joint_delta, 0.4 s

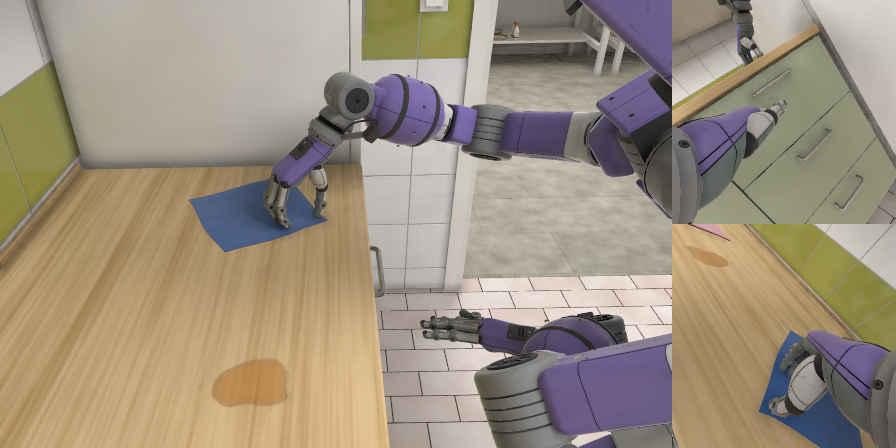R joints 88 55 -35 89 73 -76 -7, 603 -310 895, 0 0 -100, 89 46 0, 45, tips 15 16 125, 21 76 125, 4 75 125, -12 75 122. L joints 93 -11 -131 110 -9 -105 118, 312 -166 683, 43 -18 -88, -82 33 -47, 28, tips 55 -104 75, 26 -140 101, 5 -154 102, -18 -145 97. Torso joints 315. Camera 538 534 1418, 0 -84 -54, -100 1 -2

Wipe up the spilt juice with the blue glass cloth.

R495500500499500505498486t501507500i500491500m500492500r500492500 L500500500500500501500499t500500500i500497497r500500500
